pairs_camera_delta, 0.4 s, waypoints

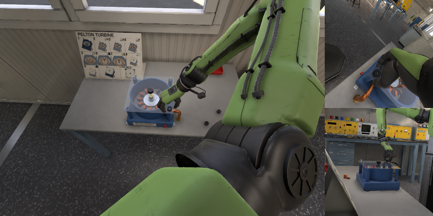R 36 0 675, 3 50 87, -97 21 -9, 40, tips 14 19 124, 24 74 125, 7 74 125, -10 40 66. Base. Head -37 57. Camera 743, 0 -54 -84

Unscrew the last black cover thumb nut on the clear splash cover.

position x=+0 y=+2 z=+3 rotation rx=-2.0 ry=+13.3 rz=+25.4 grip=+1 thumb thumb_x=+0 thumb_y=+0 thumb_z=+0 index index_x=+0 index_y=+0 index_z=+0 ring ring_x=+0 ring_y=+1 ring_z=+0 | base forward=+0 left=+0 turn_left=+0.0
